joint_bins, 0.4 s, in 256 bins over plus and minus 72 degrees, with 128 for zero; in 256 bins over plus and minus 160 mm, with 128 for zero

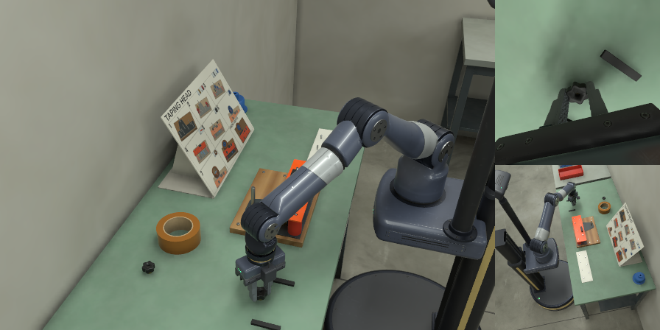R joints -57 64 45 0 71 -83, 403 524 24, 0 1 -100, -65 -76 -1, 30. Torso joints 501. Base. Camera 167 1325 997, 26 -77 -58, -95 -31 -1

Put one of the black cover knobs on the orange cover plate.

128 119 123 128 142 127 0 128 128 128 128
